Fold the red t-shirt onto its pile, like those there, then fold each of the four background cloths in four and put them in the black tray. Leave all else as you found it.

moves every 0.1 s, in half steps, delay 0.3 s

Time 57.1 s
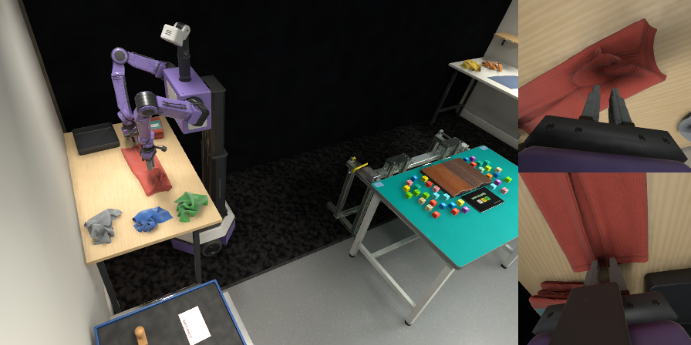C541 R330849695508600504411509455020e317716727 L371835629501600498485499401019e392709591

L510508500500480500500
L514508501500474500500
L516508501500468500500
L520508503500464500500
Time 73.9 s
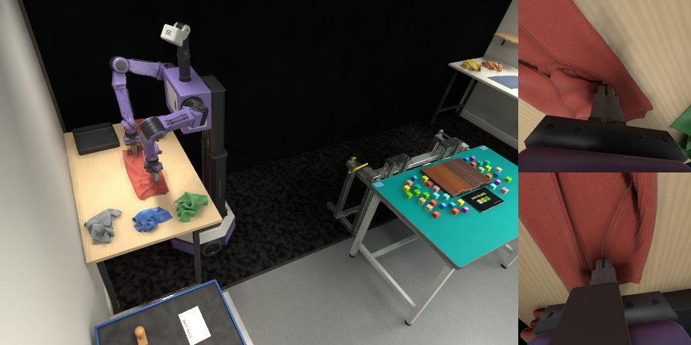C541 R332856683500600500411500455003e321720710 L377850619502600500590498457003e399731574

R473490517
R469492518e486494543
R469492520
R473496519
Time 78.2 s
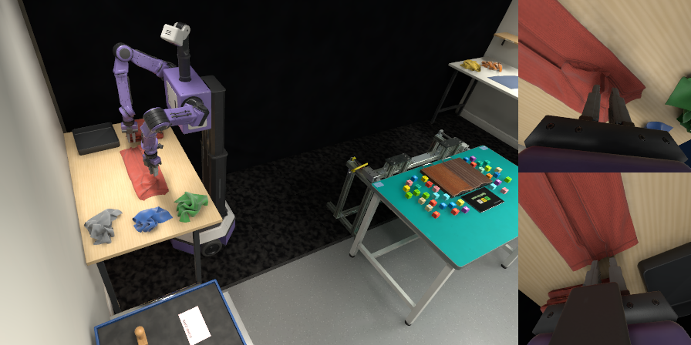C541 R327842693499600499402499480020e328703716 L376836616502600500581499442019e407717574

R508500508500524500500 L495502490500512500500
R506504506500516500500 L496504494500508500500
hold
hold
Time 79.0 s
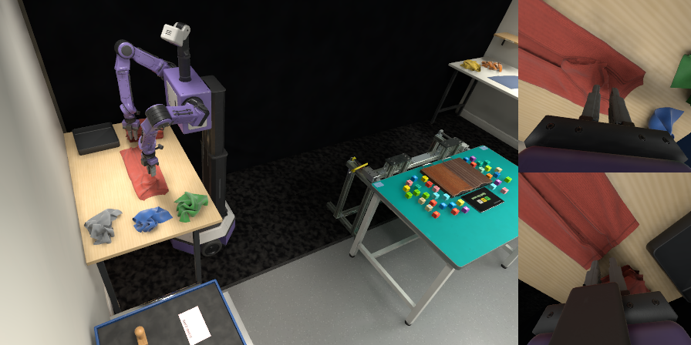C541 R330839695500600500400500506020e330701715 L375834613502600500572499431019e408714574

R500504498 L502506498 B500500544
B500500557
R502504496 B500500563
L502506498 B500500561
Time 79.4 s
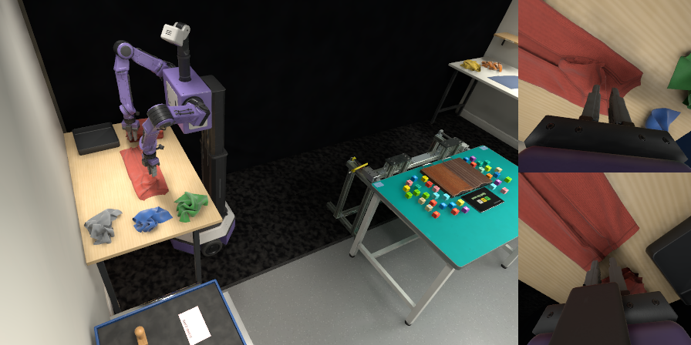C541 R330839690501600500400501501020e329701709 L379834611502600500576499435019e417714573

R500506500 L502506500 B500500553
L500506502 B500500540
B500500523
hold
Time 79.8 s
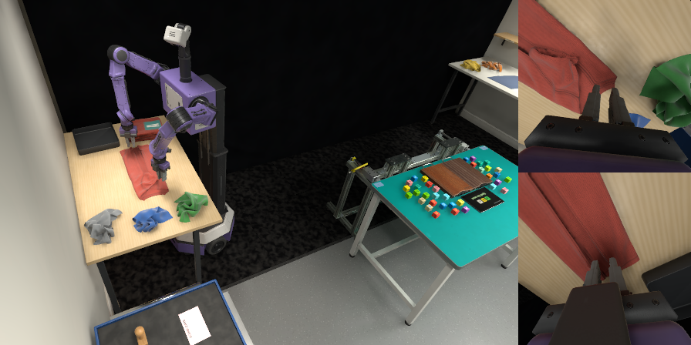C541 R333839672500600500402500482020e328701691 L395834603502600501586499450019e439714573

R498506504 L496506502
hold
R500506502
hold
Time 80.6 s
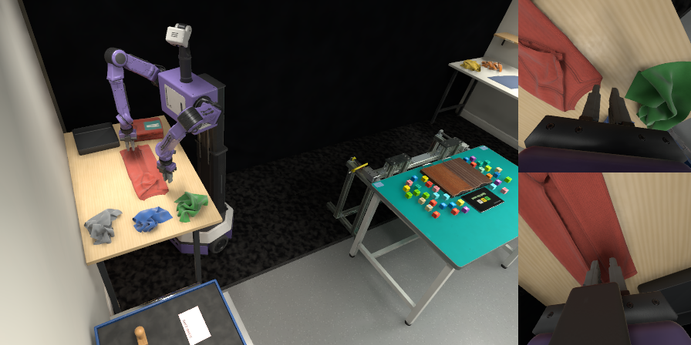C541 R334839667500600500403500477020e328701687 L400834602502600501589499455019e443714574

R500506502e429532567
Re424544576
Re426554582
Re432564585
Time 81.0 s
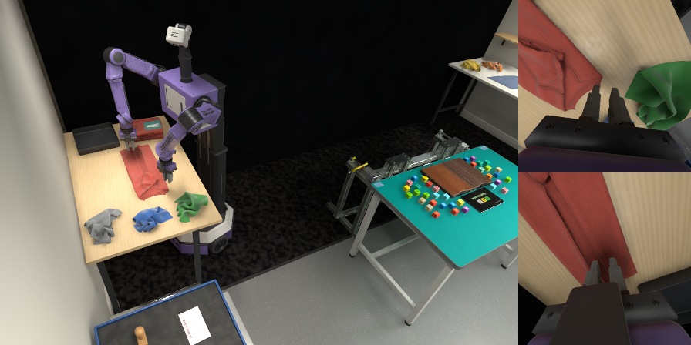C541 R334839667501600500403501477020e320703695 L400833602502600501589499455019e443714574

Re438572585
R500506500e446578583
Re456582578
Re464584576
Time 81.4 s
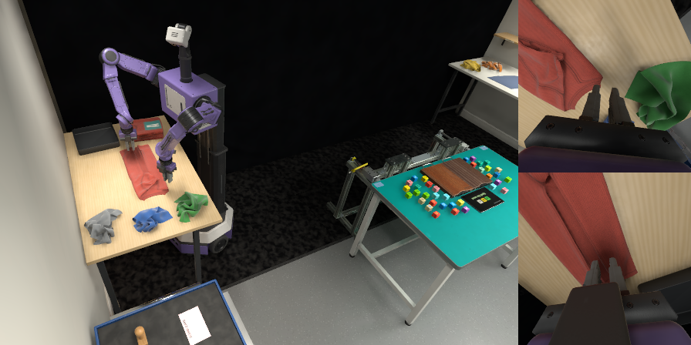C541 R334839667501600500403501477020e307714710 L400833602502600501589499455019e443714574

Re472586573
R500506500e481586567
Re489584558
Re495582552
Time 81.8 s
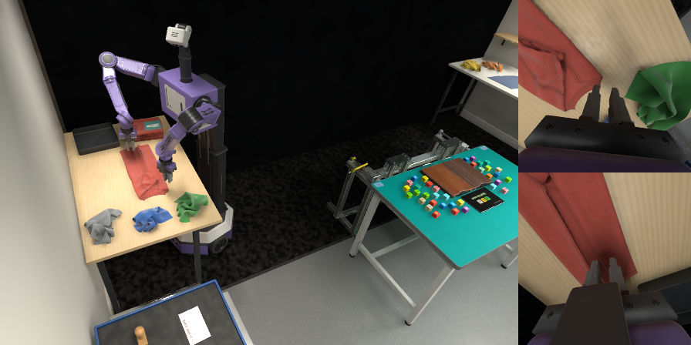C541 R334839667501600500403501477020e301728723 L400833602502600501589499455019e443714574

Re500576548 Le500498500
R500506500500500500512e504572544 L500506500500500500512
R506506496500504500500e503548522 L492506496500504500500
R516504491500510500500e500522496 L480506491500508500500
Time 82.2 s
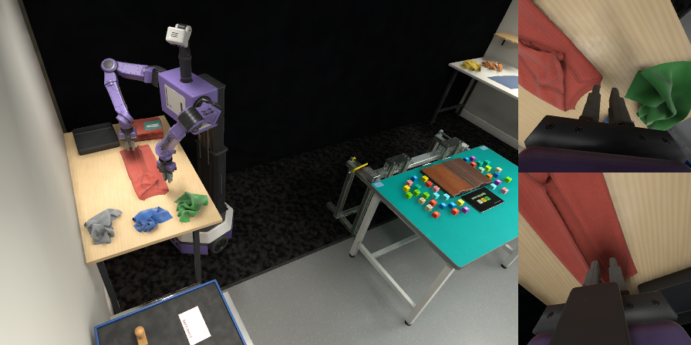C541 R334839667501600500403501477020e299742733 L400833602502600501589499455019e443714574

R533502480500516500500 L465506482500514500500
R550498470500522500500 L449506473500520500500
R562498461500530500500 L438508467500526500500
R572496454500536500500 L432508465500530500500
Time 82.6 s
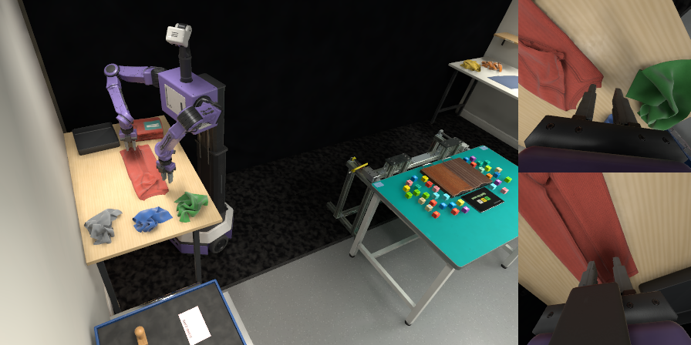C541 R336838666500600500402501480032e300748734 L398833601502600501588499452031e442714574

R579498448500538500500e507502402 L432506465500532500500
R581500444500538500500e513504399 L434506465500532500500
R581502442500538500500e521506397 L439506469500530500500
R579502436498538500500e529508397 L445506473500528500500
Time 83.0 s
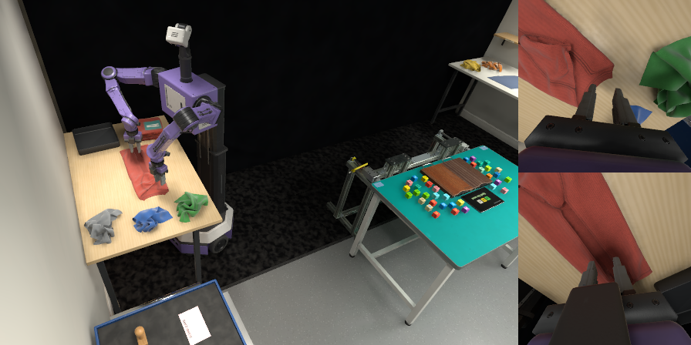C541 R347837658500600500400500499032e299748719 L387834596502600500579498439031e436716575

R577504434500538500500e537504396 L453506478500524502500
R577506432500538500500e543506400 L459508480500522502500
R580508430500540500500e551510402 L461510484500522502500
R582514428500540500500e557510407 L465512488502522502500
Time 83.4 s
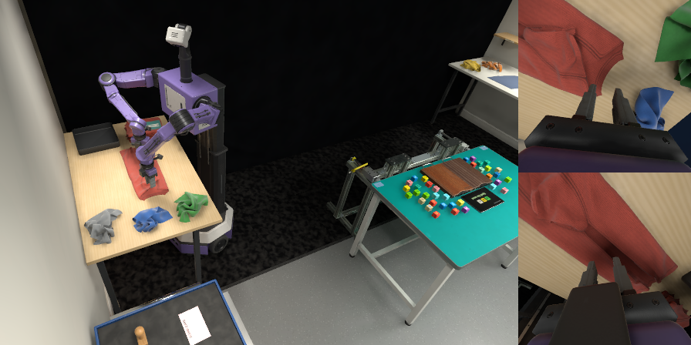C541 R360836647500600501402500522032e304749700 L377834591503600500567498425031e432719575

R580516426500538500500e565510409 L466514490504520502500
R576518422500536500500e570512415 L470514491504518504500
R574518420500534502500e576516422 L472516493504518504500
R572518419502532502500e582520428 L478520493504516504500
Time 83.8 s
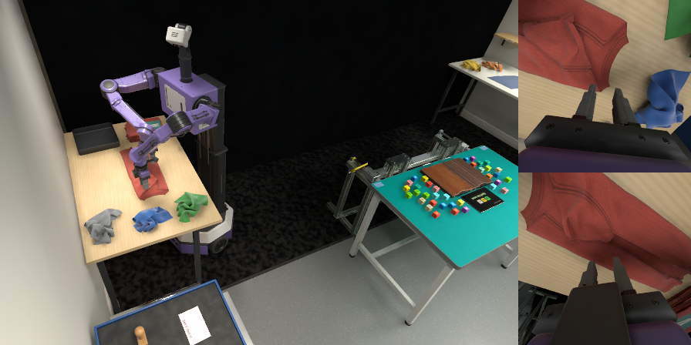C541 R374837634500600501411499545032e314750682 L370835588502600500556499417031e429723575

R566524421502530502500e585522434 L480524495504516504500
R558532421504526502500e587534444 L484528495504516504500
R550542426504522504500e586548456 L486534495506514504500
R543550434506518504500 L490538498506512504500
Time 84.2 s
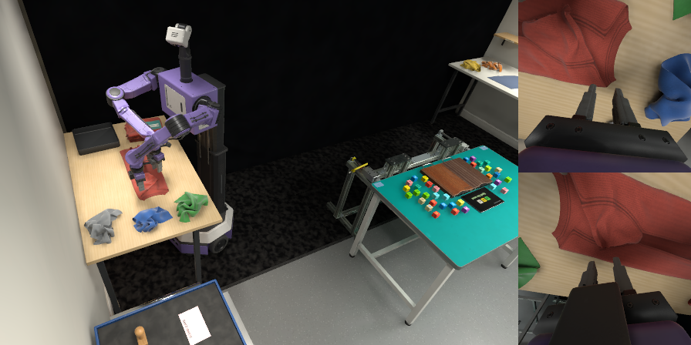C541 R386839620499600503422497562032e328753669 L365837587500600503547503412031e427727575

R533550448506514504500 L492536498506510504500
R526544459504510504500 L496532500504508504500
R515532473 L498524502
R507518486500502502500 L498516502
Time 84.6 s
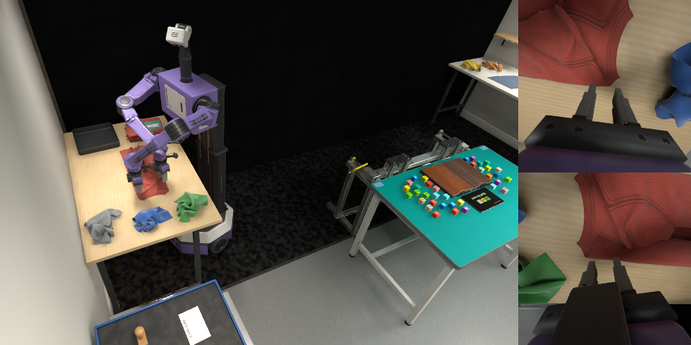C541 R395846607497600508431492572032e344761661 L363842587498600507539507408031e427732574

hold
hold
hold
hold
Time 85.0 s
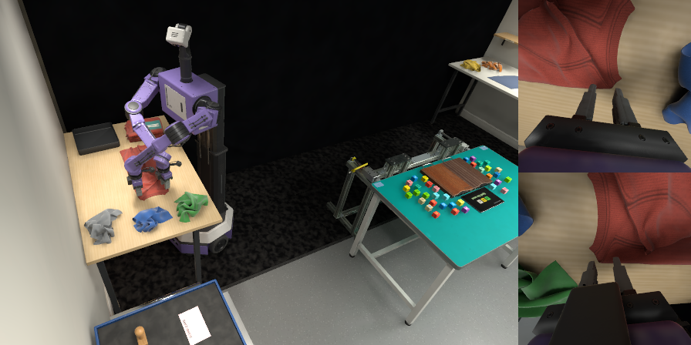C541 R398850602496599510434490574032e350763659 L363845587497600508536509407031e427734574

hold
R500508500 L500506500
R500518500e500516500 L500516500e500512500
R500534500e500532500 L500532500e500528500
R500546500e498544500 L500546500e502542500
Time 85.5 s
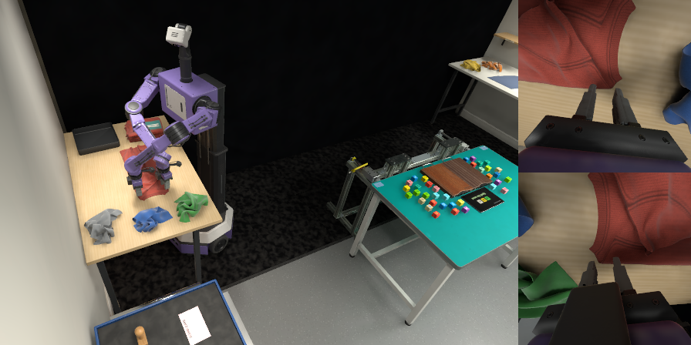C541 R398850602496599509434490574032e350763659 L363845587497600508537509407031e427734574

R498546500e498540500 L500546500e502540500
R500534500e500528500 L500534500
R500518500
hold
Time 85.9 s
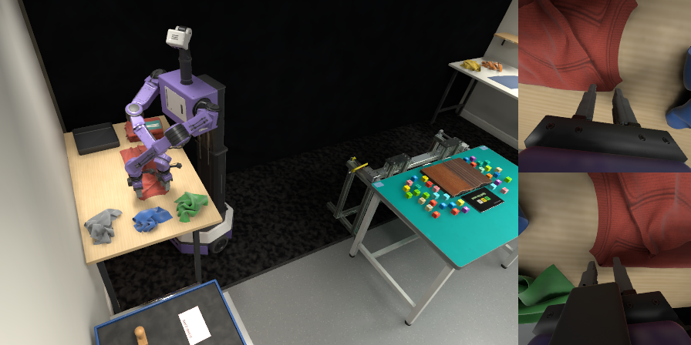C541 R398855602496599509434490574032e350769659 L363850587497600508537508407031e427740574

hold
hold
R500512500500496500500 L500514500500504500500
R500516500500492500500 L502520500500506500500
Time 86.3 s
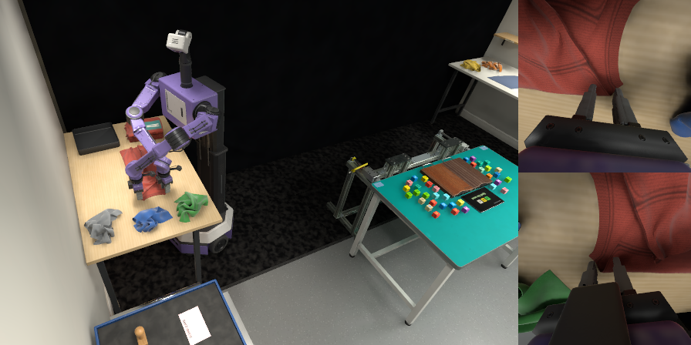C541 R398857602496599509434490574032e350771659 L363852587497600508537509407031e427742574

R502520502500490500500 L502524500500508500500
R502520502498490500500 L502522500500508500500
R500518502498492500500
hold
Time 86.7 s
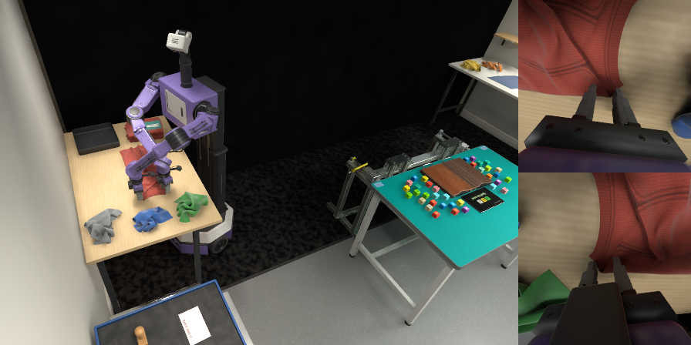C541 R398859602495599509432490572032e350771659 L363853587497600508534509406031e426743574

hold
hold
hold
hold
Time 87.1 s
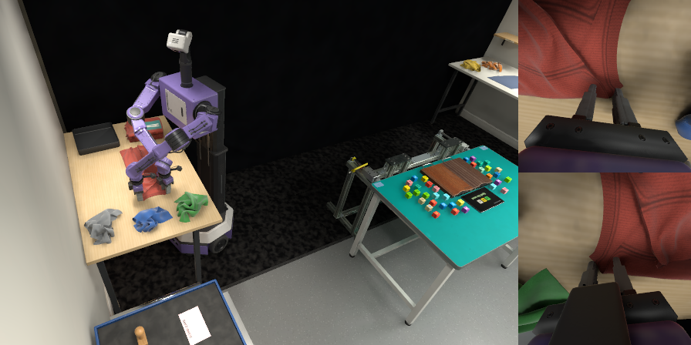C541 R398860602495600508428491569032e350772660 L363854587497600508532508405031e426744574

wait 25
R500510500502500500492 L500512500502500500492
hold
R500510500500500500492 L500512500500500500492
hold
R500512500500502500493 L502512498500500500493
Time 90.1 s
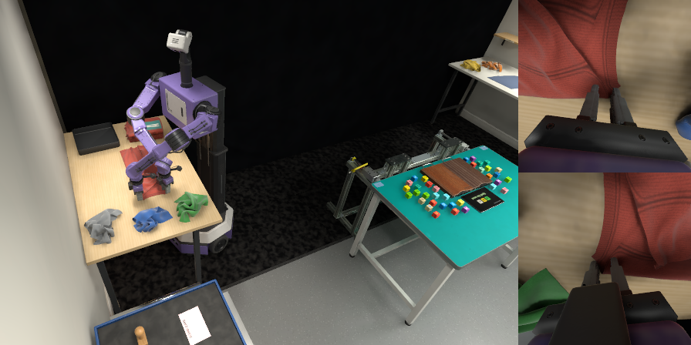C541 R398860603495600508428490569024e351772659 L363854587497600508532509405024e426744574

hold
R500510500500500498496 L502512498500500500496
hold
R500512498500500498497 L500514498500500500497
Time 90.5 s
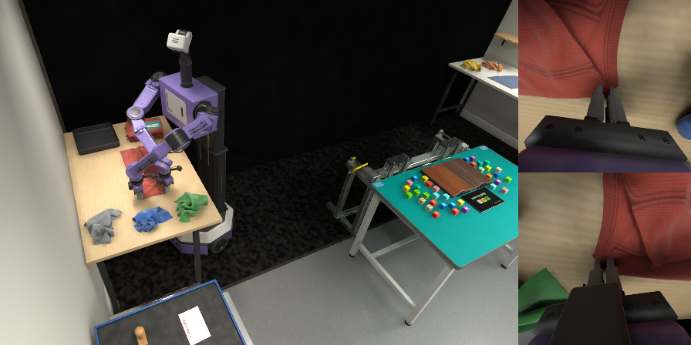C541 R398860603495600508429490569010e351772659 L363854587497600508531509405010e426744574

hold
hold
hold
R496498504 L498502504498500500497
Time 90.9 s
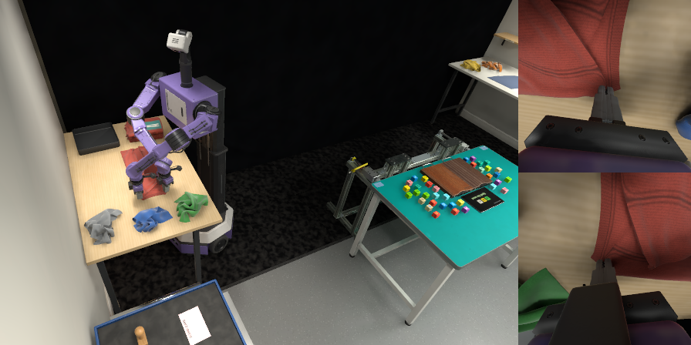C541 R398860603495600508428491569003e350772660 L363854587497600508531509405002e426744574

R494484510498502500500 L495488512
R491472516496502498500e462482508 L491476516496500498500
R491466518496502498500 L491468518
R491466520 L489466517496500498500
R491470520498502498500 L491468516
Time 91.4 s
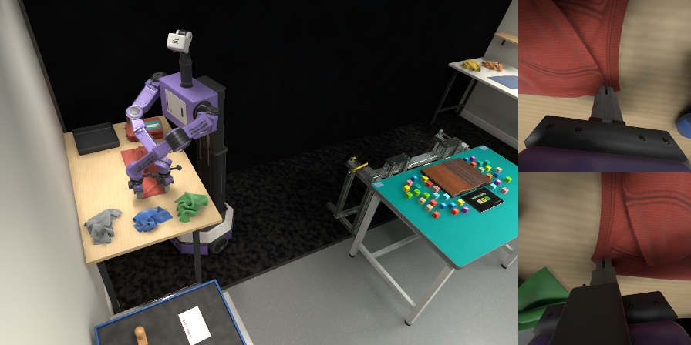C541 R398858603495600508429491570003e347769660 L363853588497600508532508405002e426741574

R495482514 L494480510
R496494506500502500500
hold
L500506500
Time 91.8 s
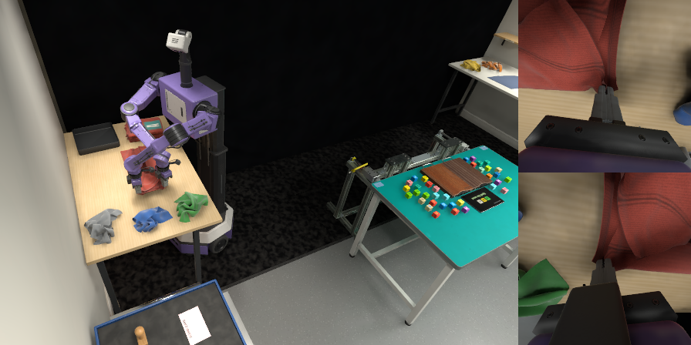C541 R396851607497600505429494571003e341765662 L361846591498600505532506405002e425737575

hold
hold
R496500506 L498498506498500498500
R491490514498502500500 L493490512
R487478523498504498500 L487478523498498498500
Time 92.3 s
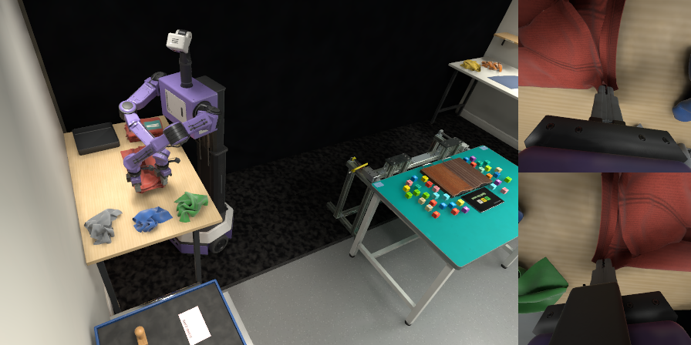C541 R396850607497600506430494571003e341765662 L361845591498600506532506405002e425736575

R484470533496506498500e457474518 L482470533496498498500
R478462539496506498500e449470525 L478462541496498498500
R476456545496508498500e446468529 L478458545494496498500
R474452547496508498500 L474452549494496498500
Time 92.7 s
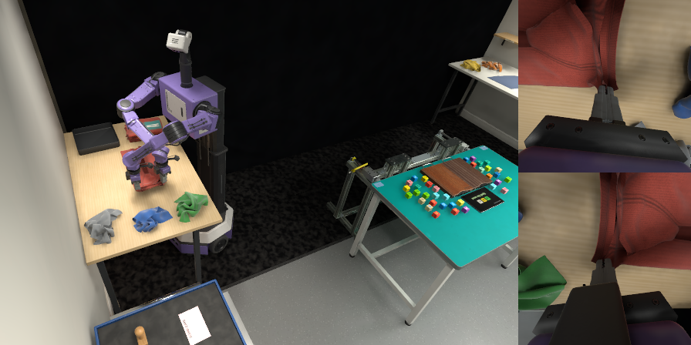C541 R394846610497600504431495572003e336761664 L359841594499600504533504406002e423734577

R476452549496510498500 L473452551494496496500
R476452549496510496500 L473452551494496496500
R474452549494510496500e450462544 L473450551494496496500e472464537
R471452551494510496500e449464550 L474452549494494496500e472464541
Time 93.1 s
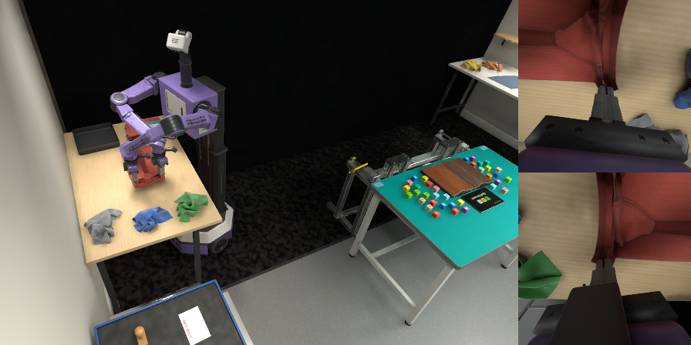C541 R389837618499600500435499576003e326755669 L355832603501600500535500406002e419727582

R471450553494512496500e453464552 L469452551494494496500
R471452555494512496500e455460556 L469452551492494496500
R471452553494512496500e453464562 L471452553492496498500
R471456553494512496500e457468564 L471456553492496498500
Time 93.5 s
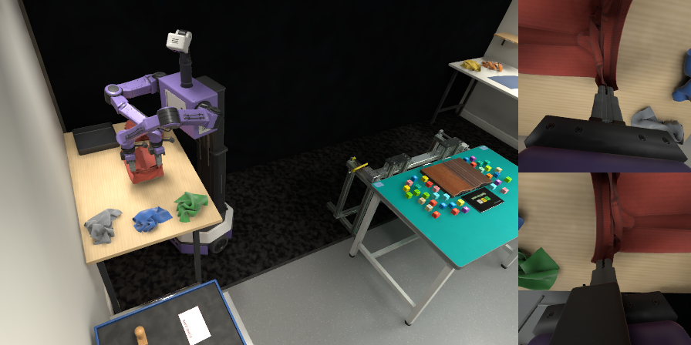C541 R385827627501600496439504579003e317748678 L350822612503600497538496407002e415721589

R471460553494514496500e459472568 L469460553492496496500
R471464555494514494500e462478572 L469462555492494496500
R469466555494514494500e464478578 L467460556492494496500
R471468553494512496500e468480577 L469466553492494498500
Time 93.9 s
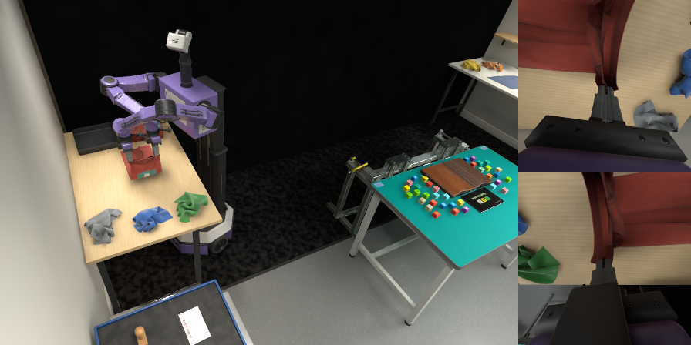C541 R380818636504600492446509584003e309742689 L345813621506600492540490409002e410717597

R474472547494510496500 L474472549492496498500
R480478537496508496500 L480478539494496498500
R487486527498508498500 L485486529
R493496518 L491496518498498498500
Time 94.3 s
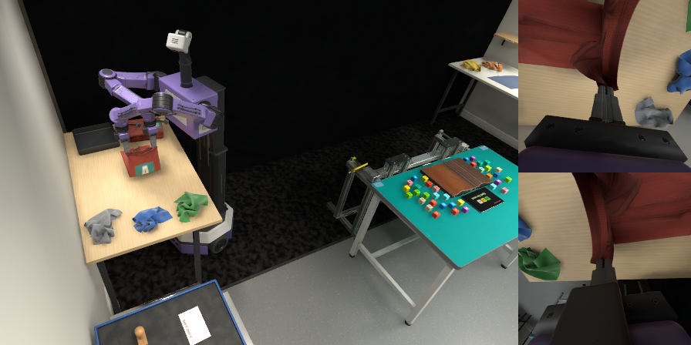C541 R375811645506599487453515587003e304739703 L339806630508599487543485411002e405714605

R496502506500502500500 L496502508
hold
R500506500
hold
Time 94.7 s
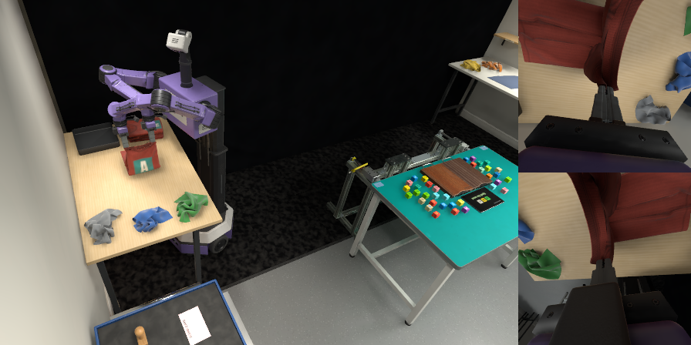C541 R373808649507599486456516588003e302737709 L337804635510598486544483412002e403714609

hold
L500506498
R502506498 B500500499
L502506496 B500500498
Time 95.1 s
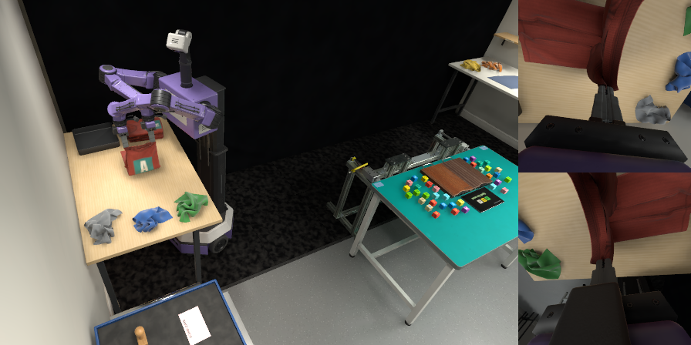C541 R373808649507599486455516588003e302737709 L337804635510598486544483412002e403714609

B500500496
R502506498 L502506496 B500500495
R502506498500498500500 L502504496500498500500 B500500493
R502506496 L504504494 B500500492
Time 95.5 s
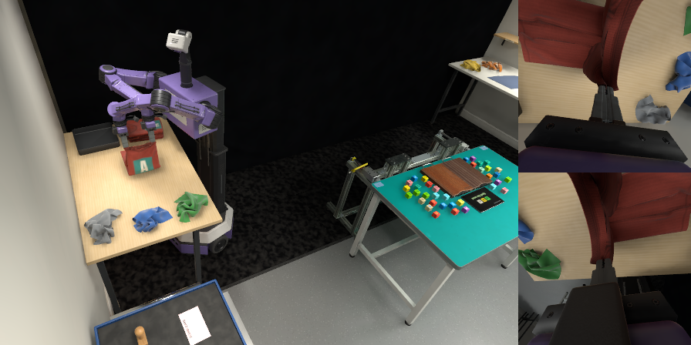C541 R373808649507599486456516588003e302737709 L337804634510599486543483411002e402714609

R504506494500498500500 L506506492500496500500 B500500491
R506504492500496500500 L508506490 B500500490
R506504492 L509506486500496500500 B500500489
R506506492498496498500 L511506487500496500500 B500500487
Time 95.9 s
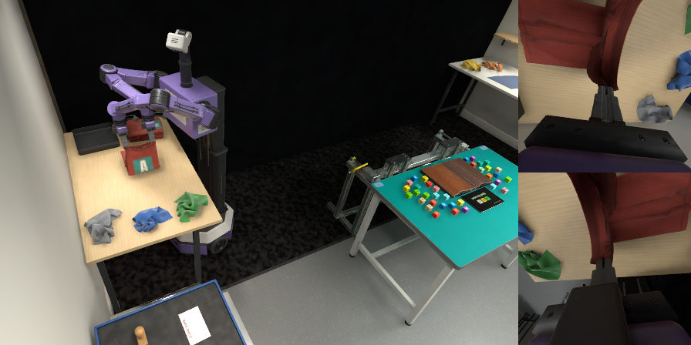C541 R372808650507599486457516589003e303737711 L336804636509599486542483411002e401714609

R508506490498496498500 L511506485500494500500 B500500486
R508506490500494500500e503510484 L513506483500494500500 B500500485
R511506489500494500500e503508482 L513506481498492500500 B500500485
R511506487500492500500 L515506477498492500500 B500500484
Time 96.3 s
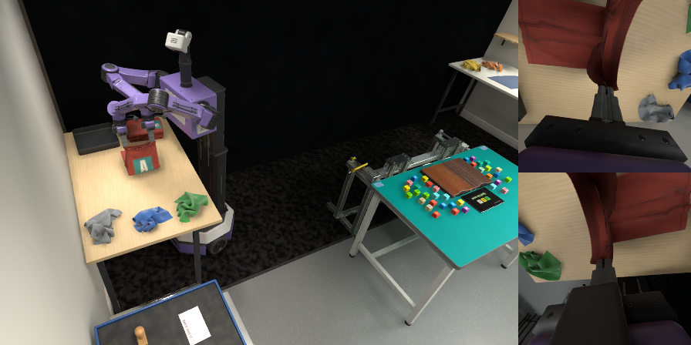C541 R372808650507599485458517589003e304737714 L336804637509599486541483410002e399713608

R513506485500492500500 L515504477500492500500 B500500483
R513506485500492500500 L517504477500492500500 B500500481
R513506485500492500500 L517506477500492500500 B500500480
R513506483500492500500 L517506475500492500500 B500500480
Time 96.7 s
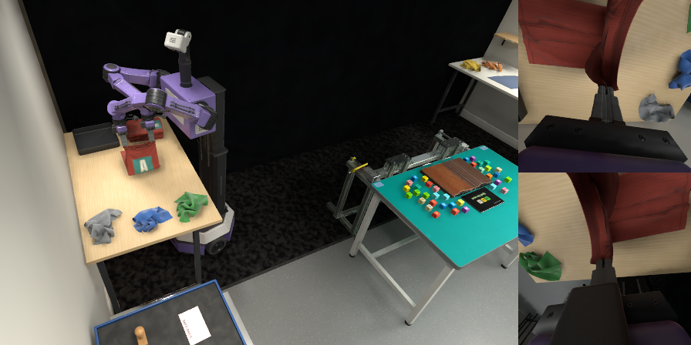C541 R371808650507599485458516589003e306738717 L335804637509598485541483410002e397712607

R513504483500492500500 L519506471500492500500 B500500479
R515504481500490500500 L522506469500490500500 B500500478
R515506481498490500500 L522506467500490500500 B500500478
R517506481498490500500e507510472 L522506467500490500500 B500500478
